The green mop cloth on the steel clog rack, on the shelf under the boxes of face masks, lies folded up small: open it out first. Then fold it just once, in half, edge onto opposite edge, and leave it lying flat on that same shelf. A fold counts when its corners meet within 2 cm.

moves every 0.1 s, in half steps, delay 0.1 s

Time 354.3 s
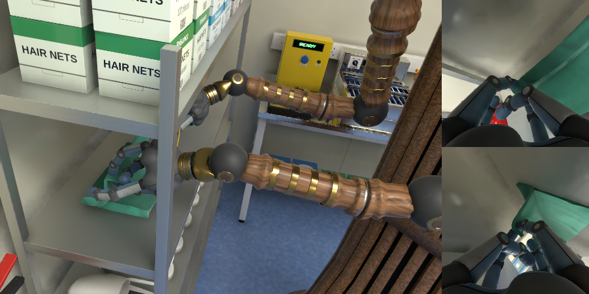C533 R467628473416537461542500409000t500534622i512499679m500554679r495500674e630607488 L455627412410535524526500597018t500466622i501500672m500428679r486500681e622604381

R461470504498504510500e460520474 L458470505503500509500
R458478505498504510500 L457478506503500509500
R457488506497504508500 L457488506501500508500
R458496507498504506500 L458496507500500507500
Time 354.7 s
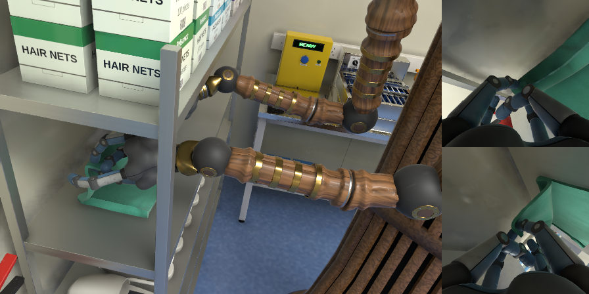C533 R458623475413531462540500408000t500534622i512499679m500554679r495500674e623611484 L445622413408530524526500597018t500466622i501500672m500428679r486500681e615601382

R463498504497502505500 L462498505501500506500
R471498504498502503500 L470498501502500504500
R481498503 L482498502
R492498501500502503500 L492498501
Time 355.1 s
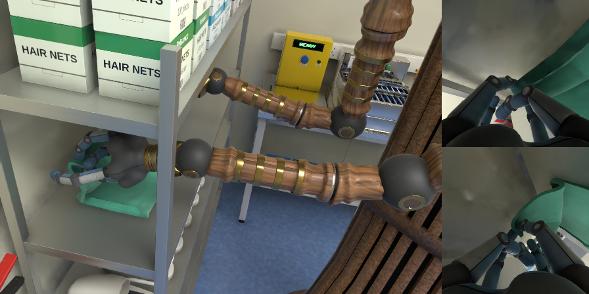C533 R449623476411528463539500408001t500534622i512499679m500554679r495500674e613614478 L436622414407526525526501597018t500466622i501500672m500428679r486500681e606595382

R499498502
hold
hold
hold
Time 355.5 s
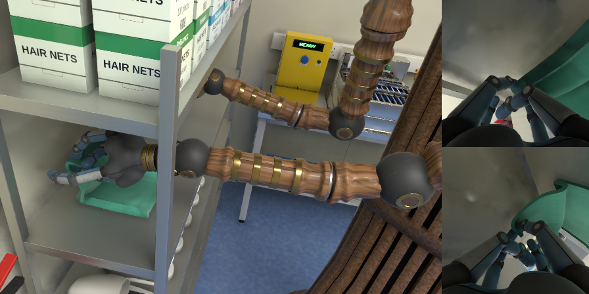C533 R448623476411527463538500408000t500534622i512499679m500554679r495500674e612614478 L436622414407526525526501597018t500466622i501500672m500428679r486500681e605594382

hold
hold
hold
hold
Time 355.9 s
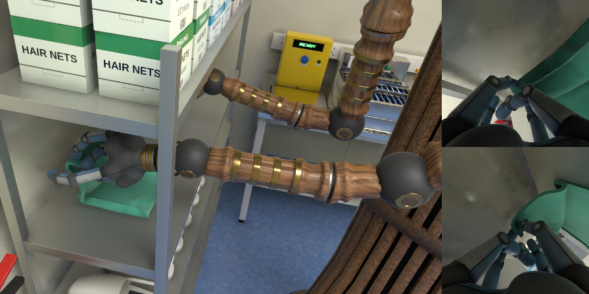C533 R448623476411527463538500408001t500534622i512499679m500554679r495500674e612614478 L436622414407526525526500597018t500466622i501500672m500428679r486500681e605594382

R511498498 L510498500
R519498497501500498500 L518498498
R532500493501498496500 L533500494500500497500
R543502491502498494500 L546504490499500494500
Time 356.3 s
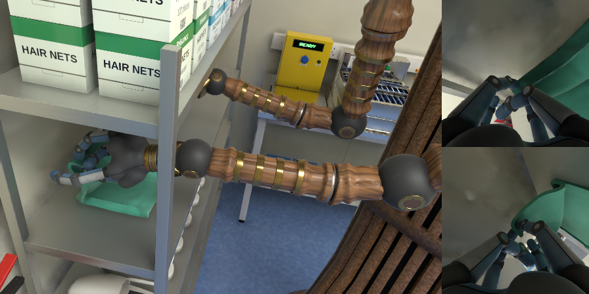C533 R450623476411528464538500408000t500534622i512499679m500554679r495500674e614614479 L438622414407527525526500597018t500466622i501500672m500428679r486500681e607595382

R547506489503498495500 L548506490497500493500
R547512492505496493500 L547510492497500493500e536518508
R545518492503496492500 L546518490499500492500
R542522493503496492500 L543524491499500492500
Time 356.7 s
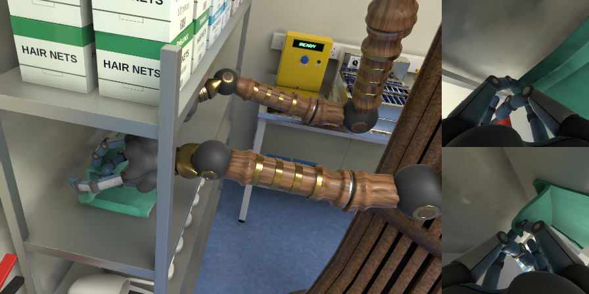C533 R462627474414535463540500408001t500534622i512499679m500554679r495500674e625610485 L450626412409533524526500597018t500466622i501500672m500428679r486500681e618602382

R542528493503496492500 L542528493497500491500
R540532491504496491500 L541530494497500491500
R541532494504496491500 L540530491499498492500
R540530491504496491500 L539530493499500492500
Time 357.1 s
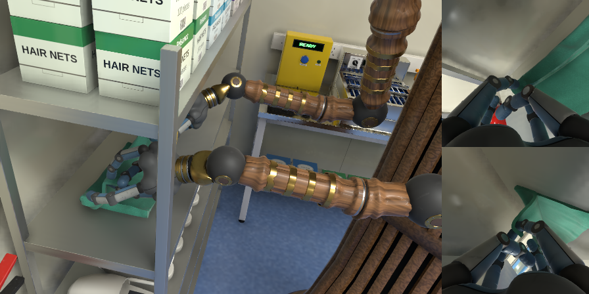C533 R469633472417540462542500409000t500534622i512499679m500554679r495500674e631607488 L457632410411539524526500597018t500466622i501500672m500428679r486500681e623605381

R539530493505496489500 L538532495497500491500
R537532492505496489500 L538534495497500491500
R533534494504498491500 L536534494497500491500
R532534493504498491500 L535532492497500491500
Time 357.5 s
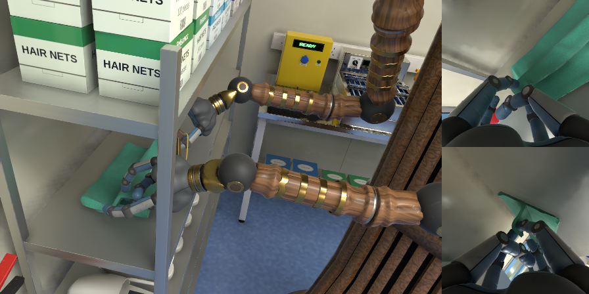C533 R477641471421548461544500410000t500534622i512499679m500554679r495500674e636604491 L466640409414546523526500597018t500466622i501500672m500428679r486500681e629608379

R528530495504498491500 L531528495497500493500
R522524496503498492500 L524524497499500494500
R517516497503498495500 L516516499499500494500
R511508498 L508508499
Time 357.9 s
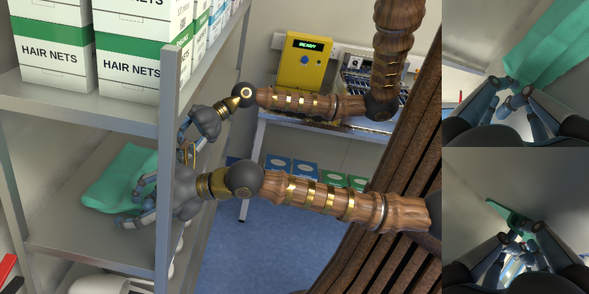C533 R483648470425554462545500411000t500534622i512499679m500554679r495500674e640602492 L472647408417551522526500597018t500466622i501500672m500428679r486500681e633610377

R506502499 L506502499
hold
hold
hold
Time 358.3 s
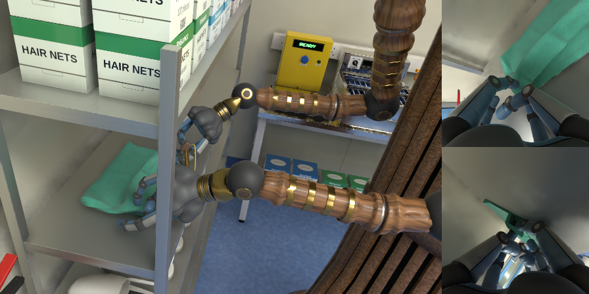C533 R483648469425554462545500411000t500534622i512499679m500554679r495500674e640602492 L472647408417551522526500597018t500466622i501500672m500428679r486500681e634610377

R503496500 L503494500
R503492500 L500490500
R504486501499500502500 L500486500
R504482501 L501484498500500503500
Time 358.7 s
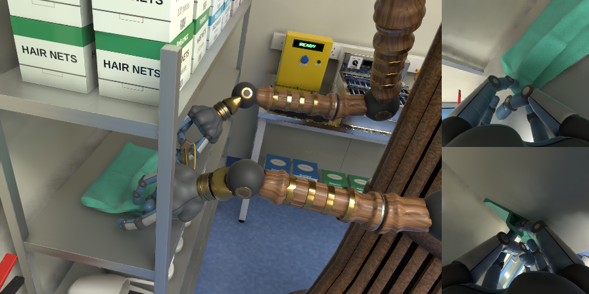C533 R483647470425554462546500411001t500534622i512499679m500554679r495500674e640602492 L471646408417551522526500597018t500466622i501500672m500428679r486500681e633610377

R506482502499500502500 L502484497
R507486500 L505486496
R507490500 L506490495
R507494500 L505494496
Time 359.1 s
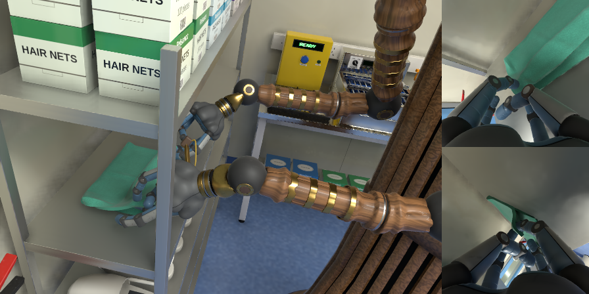C533 R484644470425553462545500411000t500534622i512499679m500554679r495500674e641601493 L472643407417551522526501597018t500466622i501500672m500428679r486500681e634610376

R507496500 L504496498
hold
R503498500
hold
hold
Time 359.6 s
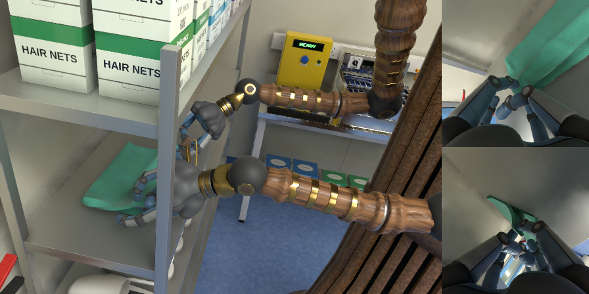C533 R485644470425553461546500411000t500534622i512499679m500554679r495500674e642601493 L472643407417550522526501597018t500466622i501500672m500428679r486500681e634610376

hold
L503498507
R503498500501500498500 L504498515499500494500
R504496498503500495500 L507500522497500491500
R502496497505500493500 L507504525496500488500
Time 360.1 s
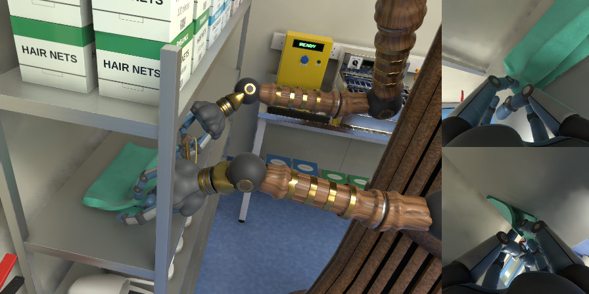C533 R485644470425554462546500411000t500534622i512499679m500554679r495500674e642601493 L472643409418553522526500597018t500466622i501500672m500428679r486500681e634610377

R501498498503500492500 L505510521498500486500
R503498500503500492500 L504512515498500486500
R504498498505500493500 L503512509496500488500
R504498498505500493500 L504512505495500489500
